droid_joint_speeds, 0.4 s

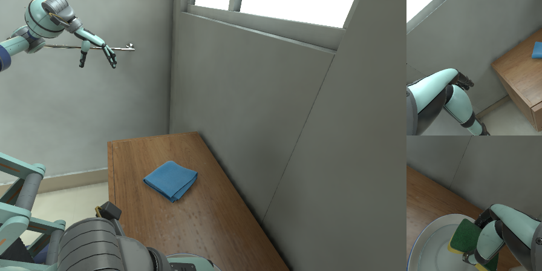R joints 32 68 -9 99 62 -81 18, 542 -506 146, 0 1 -100, 99 -12 0, 44, tips 16 14 125, 21 72 125, 4 72 125, -13 69 122. L joints 95 78 -57 130 -94 95 -130, 419 325 292, 0 0 -100, -100 0 0, 96, tips 15 12 123, 21 -106 124, 4 -106 125, -13 -107 122. Torso joints 319. Camera 473 -627 548, 37 76 -53, 92 -37 11

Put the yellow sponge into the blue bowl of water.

[-0.06, 0.04, 0.04, 0.02, 0.05, 0.03, -0.06, 0.68, 0.000, -0.003, 0.001, 0.000, 0.002, 0.001, 0.000, 0.000, 0.000, 0.000, 0.000, 0.000, 0.00, 0.00, 0.00, 0.00, 0.00, 0.00, 0.00, 0.00, 0.000, 0.000, 0.000, 0.000, 0.000, 0.000, 0.000, 0.000, 0.000, 0.000, 0.000, 0.000, 0.000]
